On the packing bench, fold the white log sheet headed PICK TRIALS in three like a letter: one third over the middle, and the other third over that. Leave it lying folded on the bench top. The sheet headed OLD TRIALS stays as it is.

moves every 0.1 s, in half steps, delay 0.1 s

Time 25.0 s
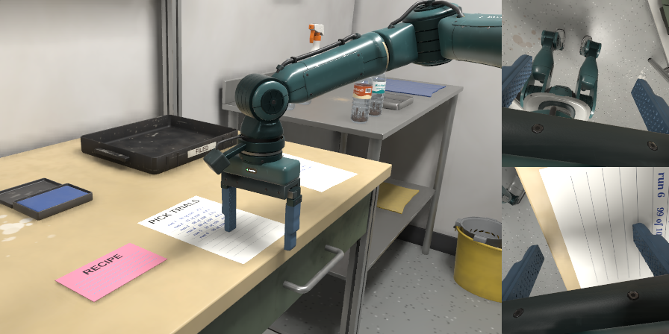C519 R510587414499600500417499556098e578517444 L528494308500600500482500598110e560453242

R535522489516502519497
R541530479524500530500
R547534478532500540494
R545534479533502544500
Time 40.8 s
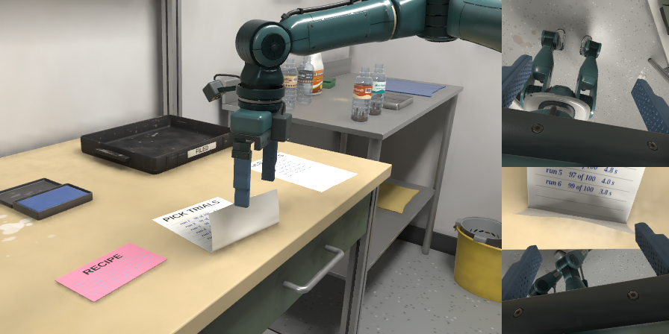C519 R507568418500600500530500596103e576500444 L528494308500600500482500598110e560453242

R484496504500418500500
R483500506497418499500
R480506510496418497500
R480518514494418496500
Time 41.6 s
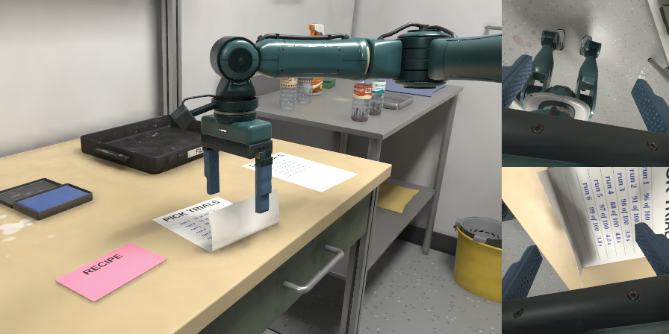C519 R499576422505600495430507571103e570519442 L528494308500600500482500598110e560453242

R501546502
R501536502500500500500
R500526500498500496497
R498510501489502488500
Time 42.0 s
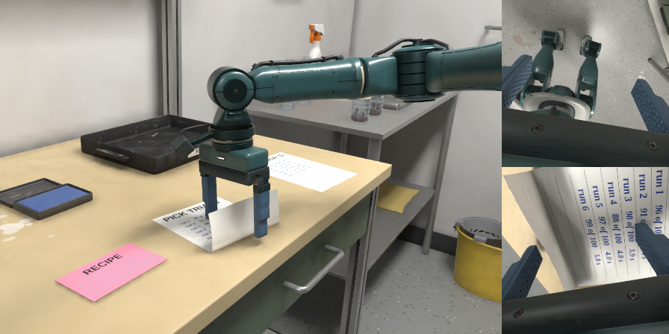C519 R499586422506600494429508570100e569525440 L528494308500600500482500598110e560453242

R501500502477500478495
R499500503473500473500
R497502504476500474489
R496508506480500479500
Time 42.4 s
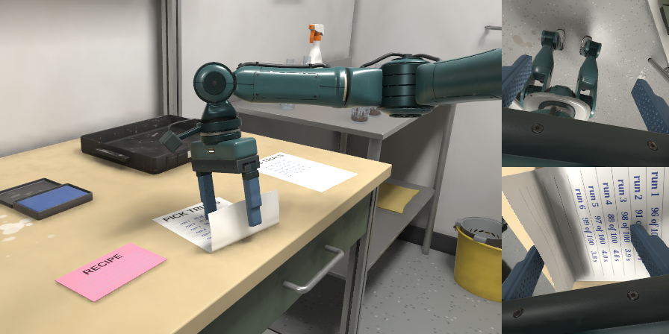C519 R497583424519596480432528568085e562531436 L528494308500600500482500598110e560453242

R496512506484500481487
R495516507488500486500
R496518505490498489490
R496522505495500496490
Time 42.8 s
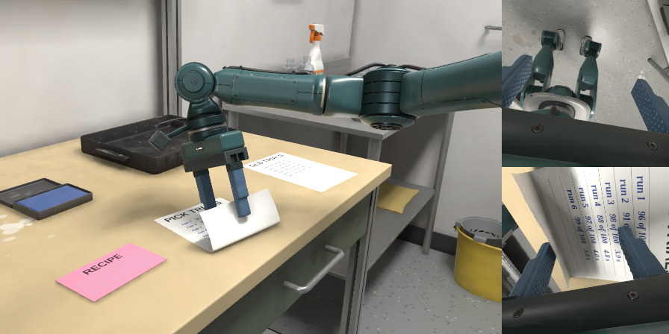C519 R495582426526593473434538565064e556533432 L528494308500600500482500598110e560453242

R496522505501500497490
R496524505507500505500
R496524505513500512492
R496528506520500517500
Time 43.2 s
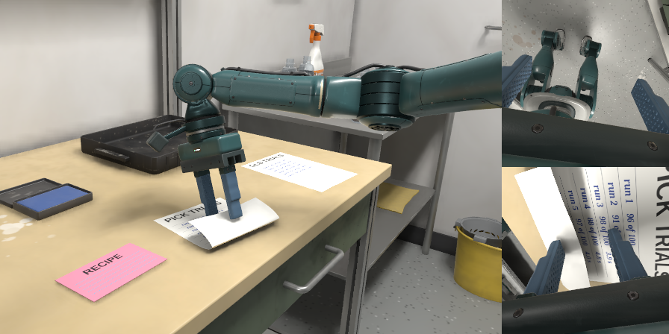C519 R494584427523595477433532567044e555533431 L528494308500600500482500598110e560453242

R498524505523500519497
R498524505522500520500
R499522503519500520500
R499520503516500514500
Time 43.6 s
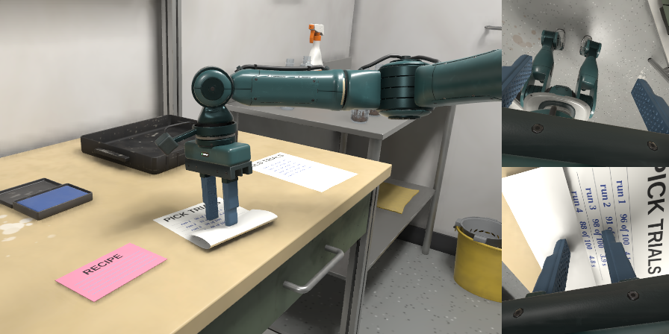C519 R493586427505600495429507570036e565529438 L528494308500600500482500598110e560453242

R501516502512500510500
R502514499505500504500
hold
R502514499499500498500
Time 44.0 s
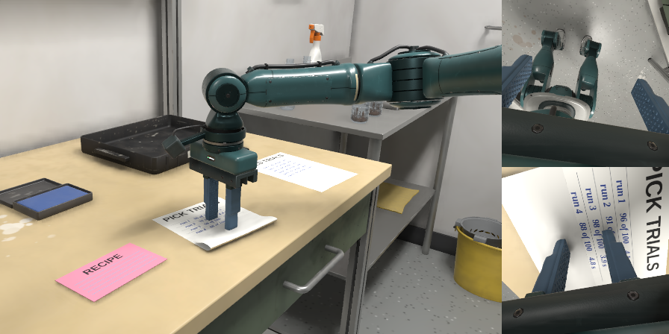C519 R493587428499600500429500570037e568527439 L528494308500600500482500598110e560453242

hold
R502512499500500500496
R501512502
R499510503502500499493
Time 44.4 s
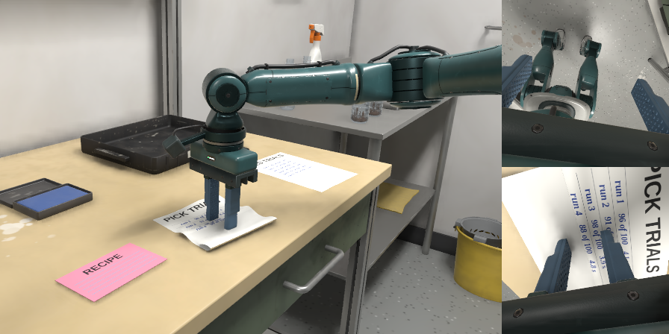C519 R493587427499600500429500570034e568527439 L528494308500600500482500598110e560453242

R497510504
R496510505499500498494
R496510506
R496510506
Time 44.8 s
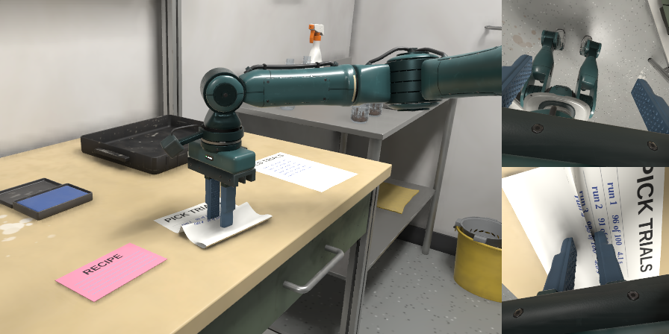C519 R492587428500600500429500570021e567527439 L528494308500600500482500598110e560453242

hold
hold
hold
R504510498500500500508
R506510495500500500518
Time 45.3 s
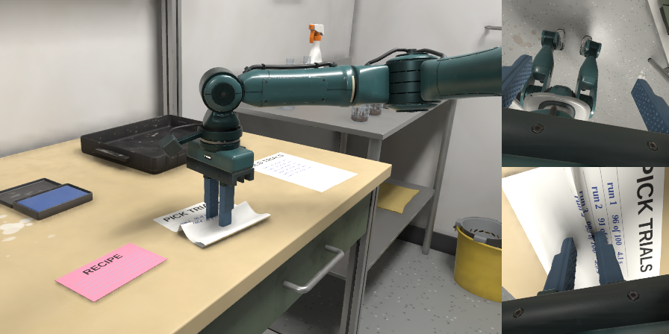C519 R492587429500600500429500570021e567528439 L528494308500600500482500598110e560453242

R509510491
R509510491
R506510495
hold
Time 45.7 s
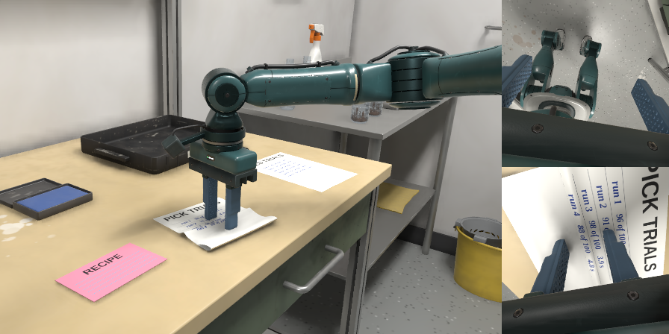C519 R493587428499600500429500570039e568526439 L528494308500600500482500598110e560453242

hold
R505506497486500485507
R508502494472500472516
R509500491471500470500
